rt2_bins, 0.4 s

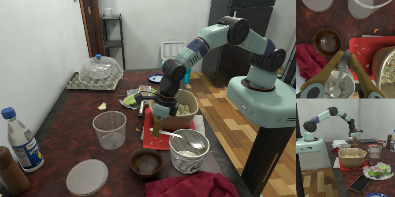R 463 108 866, 20 -2 -98, -41 -91 -6, 14. Camera 534 583 1281, -8 -85 -51, -100 10 -1

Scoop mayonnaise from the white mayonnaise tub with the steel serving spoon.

0 129 128 131 124 118 128 255
